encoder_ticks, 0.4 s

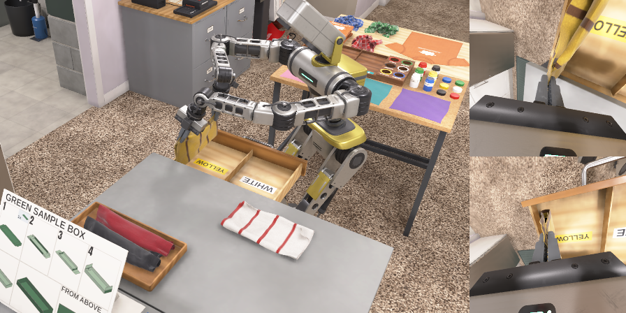R joints 89 42 -87 111 -98 98 37, 422 -175 896, 8 -15 -99, -52 84 -17, 4. L joints 87 -5 -82 45 77 -69 -97, 616 -78 905, 32 -25 -91, -49 78 -39, 4. Torso joints 343. Base. Camera 1214 1327 1952, -41 -69 -59, -88 48 5
3057,2524,1053,3313,935,3167,2465,4,3033,1996,1112,2557,2926,1259,948,4,343,0,0,2048

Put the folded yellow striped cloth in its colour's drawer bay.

3007,2523,1025,3308,879,3122,2468,5,2989,1988,1102,2542,2901,1298,943,6,343,0,0,2048
